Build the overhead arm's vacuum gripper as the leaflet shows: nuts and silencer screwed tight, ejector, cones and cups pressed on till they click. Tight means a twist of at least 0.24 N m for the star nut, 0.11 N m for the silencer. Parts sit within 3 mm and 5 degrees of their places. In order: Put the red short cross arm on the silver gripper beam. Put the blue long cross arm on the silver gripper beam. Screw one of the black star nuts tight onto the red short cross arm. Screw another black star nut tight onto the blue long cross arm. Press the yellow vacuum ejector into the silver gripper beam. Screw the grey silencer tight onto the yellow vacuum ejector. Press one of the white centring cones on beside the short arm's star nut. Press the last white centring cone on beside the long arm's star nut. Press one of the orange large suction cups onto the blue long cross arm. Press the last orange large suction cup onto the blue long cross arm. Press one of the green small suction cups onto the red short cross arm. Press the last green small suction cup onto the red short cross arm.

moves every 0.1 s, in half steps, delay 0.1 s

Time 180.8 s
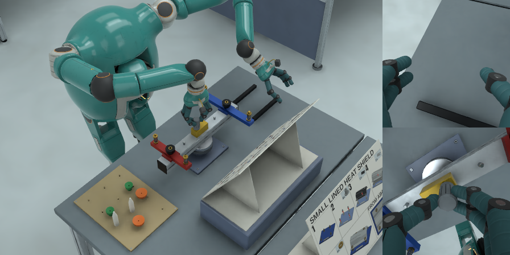C546 R490841585500600500405500467013t500484644i512514646m488515646e419781565 L577863644566567465454499411090t500554646i512447647m488447646e533801736

hold
Rt500527486i500479491m500478490
Rt500510496i500492497m500492497
Rt500499500i500501500m500501500
Rt500498500i500502500m500502500
Rt500498500i500503500m500503500
R500500500t500497500i500504500m500504500
Rt500495500i500506500m500506500
Rt500495500
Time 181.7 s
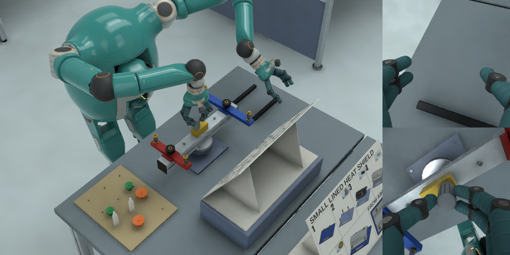C546 R490841585500600500405500468024t500478645i512519646m488520646e419781565 L577863644566567465454499411090t500554646i512447647m488447646e533801736

Rt500498500
hold
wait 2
R500480500
R498460498t500498500i500502500m500502500
R486452486495498491500
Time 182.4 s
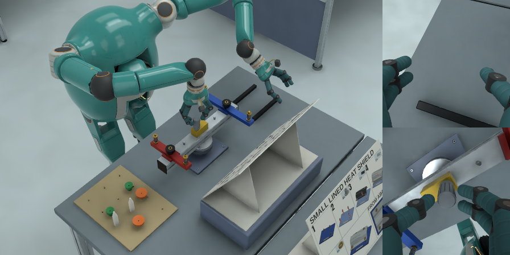C546 R490837585500600500405500468030t500476645i512523646m488523646e418779565 L577863644566567465454499411090t500554646i512447647m488447646e533801736

R470458469491498480500
R456480453488496474500
R447506446484496471500e400490453
R444518443480496471500e397496459
R444520441476494472500e398500467
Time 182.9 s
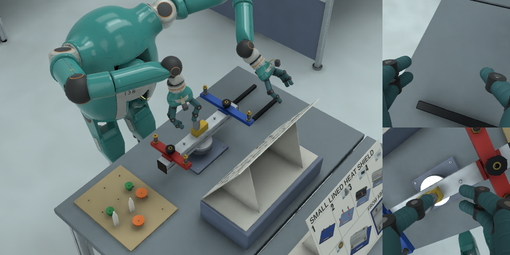C546 R479834572524596487409518464033t500474645i512525646m488525646e395775554 L577863644566567465454499411090t500554646i512447647m488447646e533801736

R440522439473494474500
R437526434475496478500
R435530430478496487500
R436536428482496497500
R436538426492496511500
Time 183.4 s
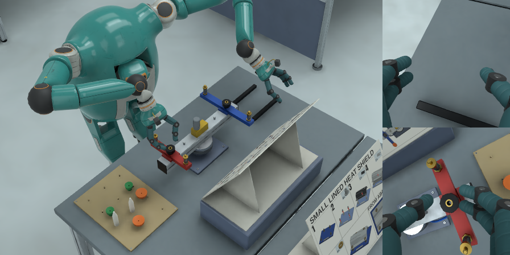C546 R462841553540586468414523454033t500474645i512525646m488525646e369779549 L577863644566567465454499411090t500554646i512447647m488447646e533801736

R436540426503496521500e451510501
R438540424510496528500
R440540425516496531500
R442540427520496531500
R445536431522496529500
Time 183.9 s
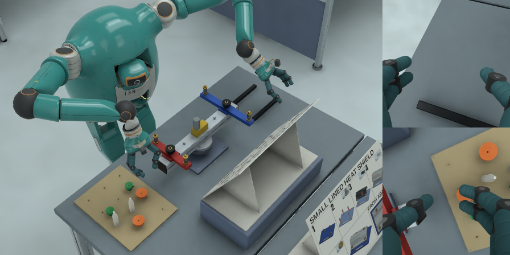C546 R444853533518596480412506452033t500474645i512525646m488525646e360783548 L577863644566567465454499411090t500554646i512447647m488447646e533801736

R448534438525494526500
R456532443525494524500
R468530457518496517500
R481526475511498510500
R492516489
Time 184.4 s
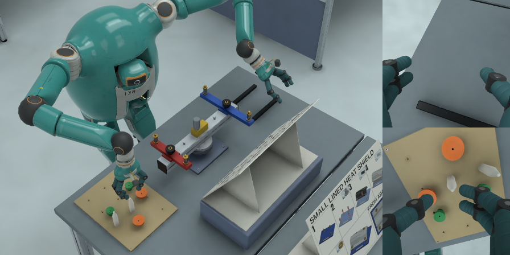C546 R433861520500600499414500449033t500474645i512525646m488525646e364789546 L577863644566567465454499411090t500554646i512447647m488447646e533801736

R496504497502500502500
hold
hold
R502520500498500500500t500503500i500497500m500497500
R502538500t500507499i500494499m500495499
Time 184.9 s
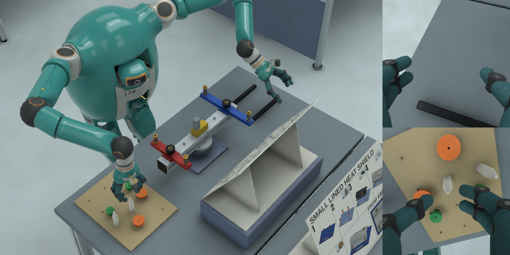C546 R433863520500600499414499449032t500475645i512524646m488524646e365790546 L577863644566567465454499411090t500554646i512447647m488447646e533801736

R500546502t500502500i500497500m500498500e505512497
R500544502t500508497i500493498m500493498e502510498
R500536502500500498500t500517494i500486496m500486496e505514497
R500526500t500498501i500501501m500500501e502510498
R500526500
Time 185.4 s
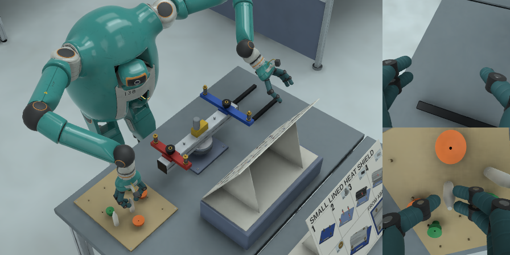C546 R433874520500600500414500449008t500488641i512513644m488514644e366793545 L577863644566567465454499411090t500554646i512447647m488447646e533801736

R500522500t500488505i500509503m500508503
R500514498t500495502
Ri500502500m500502500
hold
Rt500505500i500495500m500495500
Rt500506500
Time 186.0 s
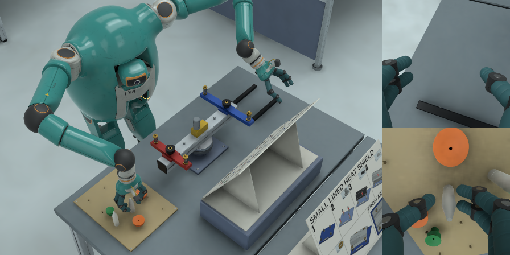C546 R433877520500600499414500449026t500478646i512521647m488521647e366795545 L577863644566567465454499411090t500554646i512447647m488447646e533801736

Rt500506500i500495500m500495500
Rt500506500i500494500m500494500
Rt500506500i500494500m500495500
Rt500506500i500494500m500495500
Rt500501500i500494500m500499500
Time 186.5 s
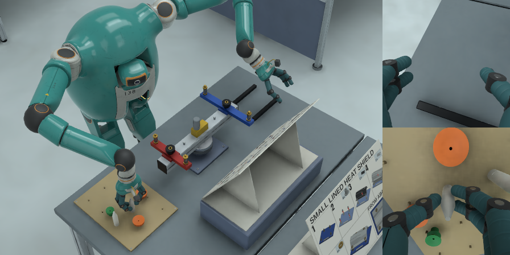C546 R433877520500600499414500449010t500486646i512513647m488515647e366795545 L577863644566567465454499411090t500554646i512447647m488447646e533801736

Rt500500499i500494499
Rt500510496i500494497m500492497
Rt500524488i500485493m500482492
Rt500531483i500481490m500477489
Rt500528484m500477489
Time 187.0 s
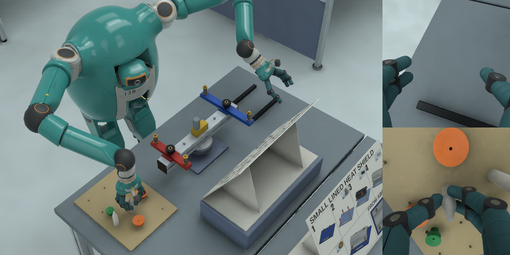C546 R433877520500600499414500449004t500489645i512508646m488514647e366795545 L577863644566567465454499411090t500554646i512447647m488447646e533801736

Rt500526485m500476488
Rm500475488
hold
R500496502
R502480502498500500500
R505460505496500497500
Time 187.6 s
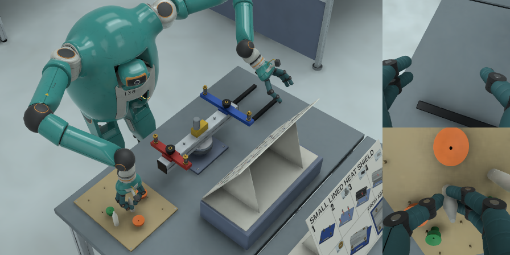C546 R433875520500600499414500449004t500490645i512508646m488514647e366794545 L577863644566567465454499411090t500554646i512447647m488447646e533801736

R514450518489502490500
R525450534482506485500
R534452545477506480500
R538454548475506476500
R540454548475506474500
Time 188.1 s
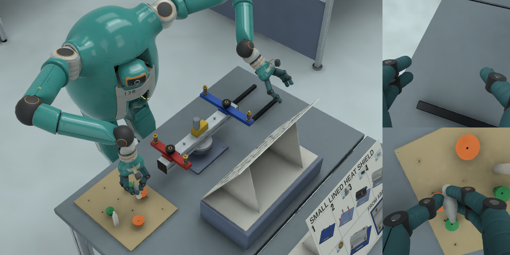C546 R440862529515597481412504453004t500490645i512508645m488514647e360787547 L577863644566567465454499411090t500554646i512447647m488447646e533801736

R541452550476506472500
R545448555480506471500e501480506
R548446559486506474500e514478504
R551442564497506479500e532476505
R555438565506506487500
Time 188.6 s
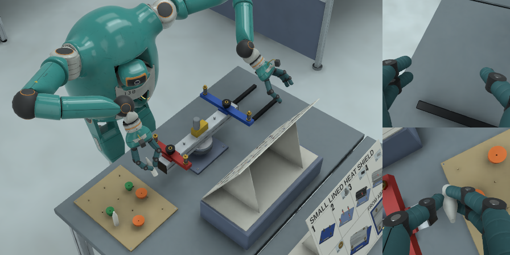C546 R454847544536586465412519456004t500490645i512507645m488514647e362781549 L577863644566567465454499411090t500554646i512447647m488447646e533801736

R558438563515506496500
R556448561522506503500
R551466552524506514500
R546486545525506522500i500485492m500474487
R544500543525506526500
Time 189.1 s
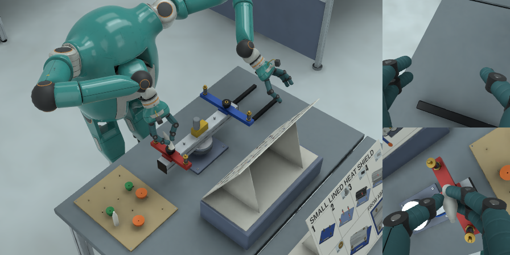C546 R468836560528594480408520466004t500490645i512507645m488514647e381776551 L577863644566567465454500411090t500554646i512447647m488447646e533801736

R544508543524506528500
R542516542522506529500
R541524540518504527500e589510527
R530528531513504520500
R518526519508504511500
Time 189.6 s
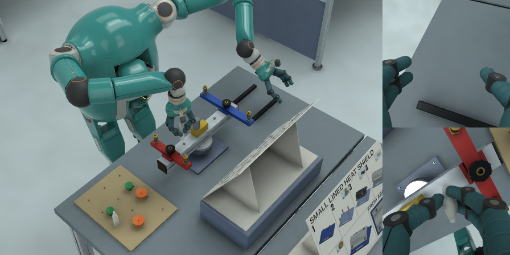C546 R478840572503600498404502473004t500490645i512507645m488514647e404778557 L577863644566567465454499411090t500554646i512447647m488447646e533801736

R507518507503502505500
hold
hold
hold
R500504498503500505500
R500508498505500509500
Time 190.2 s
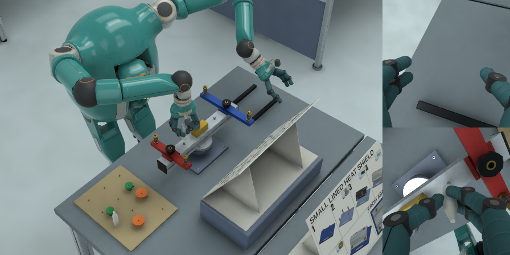C546 R479843573500600499404500474004t500490645i512507645m488514647e407780557 L577863644566567465454499411090t500554646i512447647m488447646e533801736

R502512498505500511500
R500514498503500508500
R500514500
R500512500
R500512500
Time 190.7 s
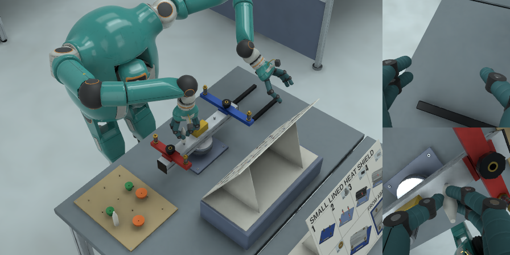C546 R479846572493600502404494473004t500490645i512507645m488514647e410782558 L577863644566567465454499411090t500554646i512447647m488447646e533801736

R500512500
R500510500t500526484i500484492m500472485
Rt500530482i500481491m500469483
Rt500525486i500485494m500473486
hold
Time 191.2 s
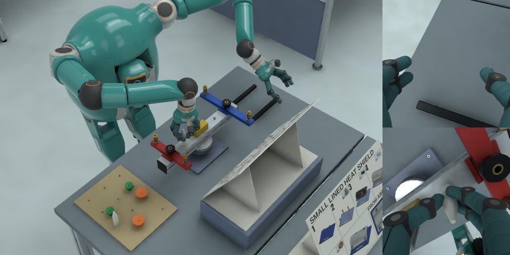C546 R479848572493600502404494473004t500490645i512507646m488514647e410783558 L577863644566567465454499411090t500554646i512447647m488447646e533801736

Ri500486493
R500506500t500526485i500484492m500472485
R500512500t500525486i500486493m500473486
R500514500
R500516500t500526485i500485493m500472485
R500520500t500529482i500482491m500469483
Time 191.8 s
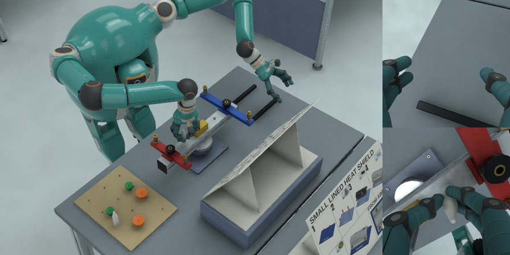C546 R480849572494600502404495473003t500490645i512507645m488514647e410784558 L577863644566567465454499411090t500554646i512447647m488447646e533801736

R498524500t500532479i500479489m500467481
R498524500t500533477i500478488m500465479
R498520500t500533477i500477486m500468484
R496510499i500483489m500468484
R496500499
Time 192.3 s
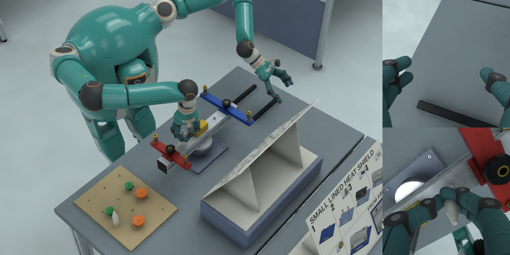C546 R480850572494600503404495473000t500492643i512499642m488515646e411784558 L577864645566567465454499411090t500554646i512447647m488447646e533801735

R496494499
R496490499
R496488499
Ri500486491m500467483
hold
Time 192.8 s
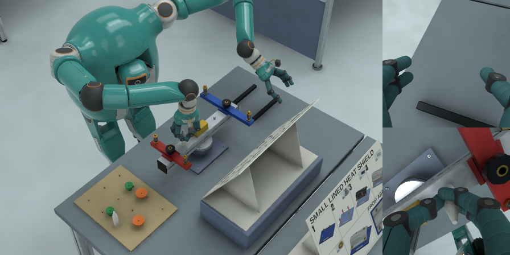C546 R480850572493600503404494473000t500492643i512498641m488516647e411784558 L577863644566567465454499411090t500554646i512447647m488447646e533801736

hold
R496490499500500500500t500526484i500490494m500474489
Rt500509496i500497498m500491497
Rt500499500i500501500m500501500
Rt500498500i500502500m500502500
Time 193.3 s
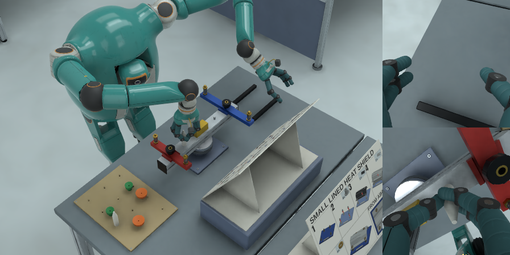C546 R480849572493600503404494473000t500490644i512498642m488516647e410784558 L577863644566567465454499411090t500554646i512447647m488447646e533800736

Rt500498499i500504500m500503500
Rt500497499i500505500m500504499
Rt500491500i500520503m500508499
Rt500489501i500526505m500505500
Rt500492501i500529505m500501500
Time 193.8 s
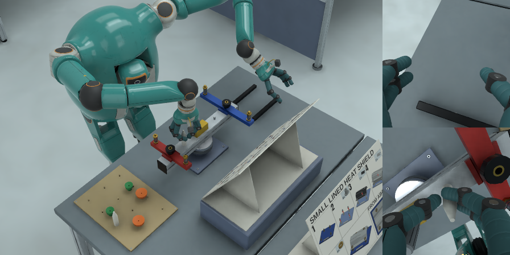C546 R480849572493600503404494473019t500481644i512511643m488523646e410784558 L577863644566567465454499411090t500554646i512447647m488447646e533801736

Rt500497501i500523504
Ri500504502
Ri500495501
hold
Ri500494499
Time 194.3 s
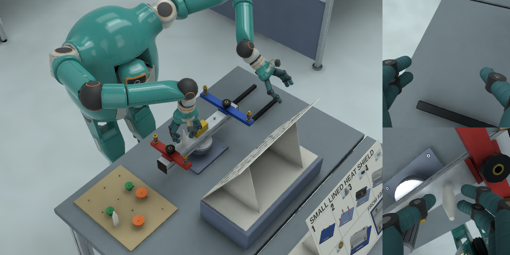C546 R479848572493600503404494473028t500478645i512524647m488522647e410784558 L577863644566567465454499411090t500554646i512447647m488447646e533801736

hold
R500496500
R500480500
R500462500
R500450500
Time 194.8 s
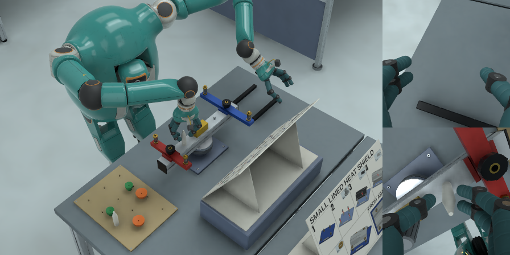C546 R479844572493600503404494473027t500478645i512521646m488522647e410782558 L577863644566567465454499411090t500554646i512447647m488447646e533801736

R498446498t500496500i500504500m500503500
R488450488495496493500
R475462476490492484500
R463484462487490478500
R452506453481488475500e408492468
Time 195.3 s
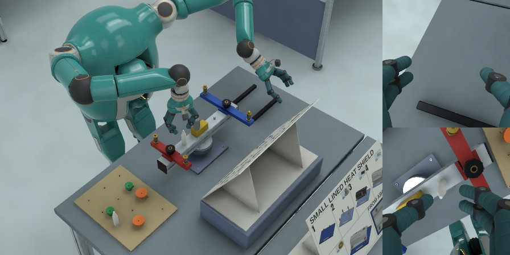C546 R475833567504600496405502469034t500474645i512525646m488525647e399776555 L577863644566567465454499411090t500554646i512447647m488447646e533801736

R449518448477486475500e403496472
R451522450475486476500e406502478
R451526450473486480500
R449524448472486482500
R442530443472486486500
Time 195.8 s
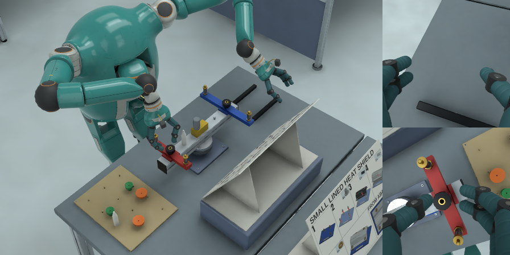C546 R461839552527593475412513454034t500474645i512525646m488525647e374777550 L577863644566567465454499411090t500554646i512447647m488447646e533801736

R436532436471484490500
R435534430476484501500
R434534426484484510500
R434534424495484520500e450510507
R436532426504484525500e467502507
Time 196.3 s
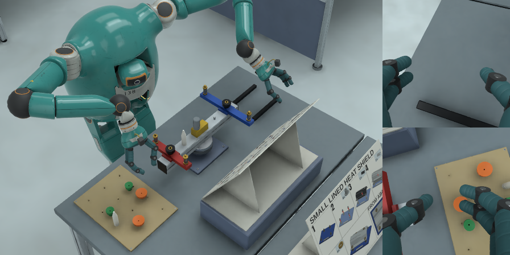C546 R443849532529589463421501439034t500474645i512525646m488525647e353782550 L577863644566567465454499411090t500554646i512447647m488447646e533801736

R443528431512486526500
R449526436518486527500
R450526438522484527500
R452526441525484524500
R452526443525486520500
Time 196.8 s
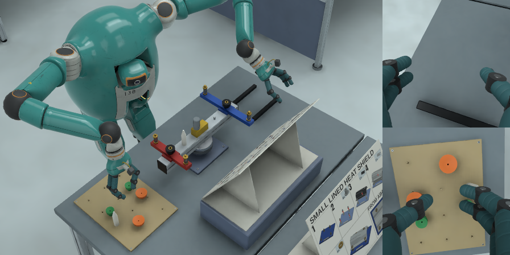C546 R428856515510598484431495428034t500474645i512525646m488525647e353785549 L577863644566567465454499411090t500554646i512447647m488447646e533801736

R455524445526486518500
R467524461520488513500
R481524477511494508500
R492514489503498505500
hold
